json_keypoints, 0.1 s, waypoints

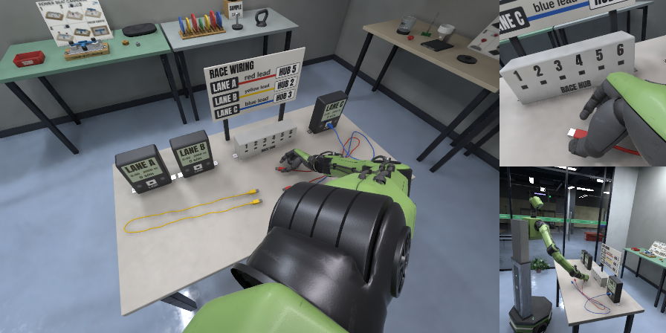R 310 -609 33, 57 43 -70, 60 -80 0, 20, tips 14 21 125, 15 69 125, 6 43 74, -10 41 66. Base. Head -54 52. Camera 94 -62 745, 36 -50 -78, -81 -58 0
{"arm": {"points": [240.9, -660.5, 117.1, 297.6, -593.1, 33.2, 321.8, -625.4, 33.3], "thumb": [14.4, 20.9, 125.0], "index": [15.2, 69.4, 125.2], "middle": [6.3, 43.3, 74.3], "ring": [-10.2, 40.5, 66.3]}, "base": [0.0, 0.0, 0.000], "head": [-0.948, 0.901]}

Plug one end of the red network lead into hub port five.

{"arm": {"points": [240.1, -659.4, 126.5, 297.8, -593.4, 42.6, 320.0, -623.0, 42.7], "thumb": [14.9, 24.7, 124.7], "index": [14.6, 69.7, 125.9], "middle": [6.2, 43.3, 74.4], "ring": [-10.2, 40.5, 66.4]}, "base": [0.0, 0.0, 0.001]}
